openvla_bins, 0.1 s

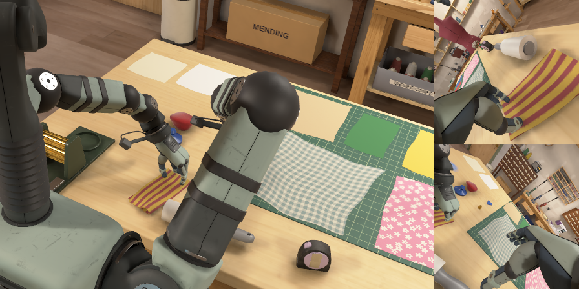R 54 26 1216, -9 79 61, 43 -52 74, 81, tips 13 -10 103, 18 89 104, 3 90 105, -11 90 102. L -113 85 1431, -8 75 66, -88 -36 30, 23, tips 13 -15 104, 12 -65 106, 6 -36 63, -8 -33 55. Camera 967, 9 -79 -61

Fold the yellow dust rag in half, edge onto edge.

128 128 128 128 128 128 255 128 128 128 128 128 128 128 128 128 128 128 128 124 128 127 127 125 126 75 128 128 128 128 128 128 128 128 128 128 128 128
